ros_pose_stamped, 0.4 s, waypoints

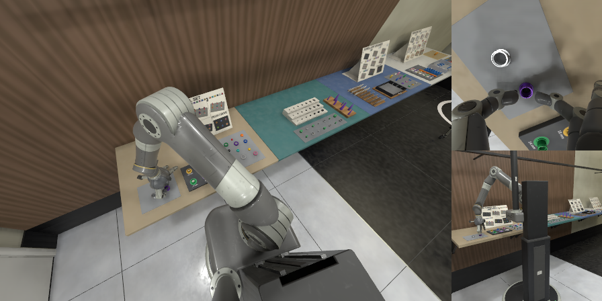R 424 378 26, 2 0 -100, 94 -33 2, 28, tips 0 -27 158, 30 125 157, 0 25 160, -30 124 157. Base. Camera 10 137 871, 55 -16 -82, -28 -96 0
pose: {position: {x: 0.4235, y: 0.3780, z: 0.0260}, orientation: {x: 0.816, y: 0.578, z: 0.007, w: 0.007}}
gripper: {position: 0.0281}
thumb: {thumb_x: 0.0000, thumb_y: -0.0269, thumb_z: 0.1577}
index: {index_x: 0.0303, index_y: 0.1247, index_z: 0.1569}
middle: {middle_x: 0.0000, middle_y: 0.0246, middle_z: 0.1601}
ring: {ring_x: -0.0303, ring_y: 0.1244, ring_z: 0.1571}
base: {forward: 0.0000, left: 0.0000, turn_left: 0.000}

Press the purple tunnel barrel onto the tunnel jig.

pose: {position: {x: 0.4236, y: 0.3782, z: 0.0188}, orientation: {x: 0.816, y: 0.577, z: 0.008, w: 0.007}}
gripper: {position: 0.0157}
thumb: {thumb_x: 0.0000, thumb_y: -0.0205, thumb_z: 0.1577}
index: {index_x: 0.0303, index_y: 0.1250, index_z: 0.1571}
middle: {middle_x: 0.0000, middle_y: 0.0170, middle_z: 0.1601}
ring: {ring_x: -0.0303, ring_y: 0.1244, ring_z: 0.1569}
